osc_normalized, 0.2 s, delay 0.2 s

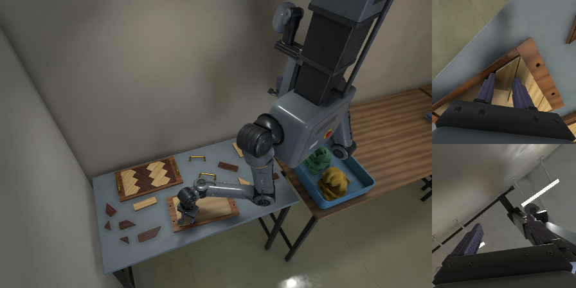R 267 -229 557, 17 13 98, -8 99 -12, 94. L 187 456 35, 0 0 -100, 93 36 0, 38. Camera -336 798 1305, 48 -46 -75, -66 -75 4

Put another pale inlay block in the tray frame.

[0.000, 0.000, 0.000, 0.000, 0.000, 0.000, -1.00, 0.000, 0.000, 0.000, 0.000, 0.000, 0.000, -0.13]
